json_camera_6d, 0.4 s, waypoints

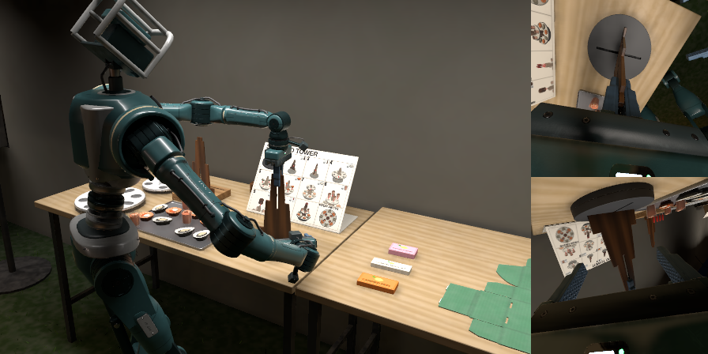R 71 195 1540, -19 -13 97, -98 6 -18, 110. L 43 18 1655, -1 94 33, -45 29 -84, 6. Base. Camera 1543, 0 -95 -32
{"right": {"position": [0.071, 0.195, 1.540], "rotation": [0.034, 0.990, 0.139, -0.981, 0.059, -0.184], "gripper": 0.110}, "left": {"position": [0.043, 0.018, 1.655], "rotation": [0.893, 0.152, -0.424, -0.450, 0.290, -0.844], "gripper": 0.006}, "base": [0.000, 0.000, 0.000]}

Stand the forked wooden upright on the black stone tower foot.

{"right": {"position": [0.071, 0.194, 1.540], "rotation": [0.034, 0.990, 0.139, -0.981, 0.060, -0.184], "gripper": 0.110}, "left": {"position": [0.042, 0.026, 1.658], "rotation": [0.893, 0.149, -0.424, -0.449, 0.288, -0.846], "gripper": 0.000}, "base": [0.000, 0.000, 0.000]}
